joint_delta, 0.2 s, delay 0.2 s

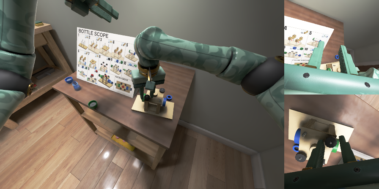R joints 104 12 -83 90 128 -118 -79, 515 0 885, 0 1 -100, -29 96 1, 31. L joints 93 26 -28 88 108 -111 -122, 658 134 1128, 51 -61 -60, -52 -78 35, 32. Torso joints 190. Base. Head 3 48. Camera 215 5 1220, 67 3 -74, 5 -100 0

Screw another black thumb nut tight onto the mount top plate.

R421484593500497372035500 B500500500
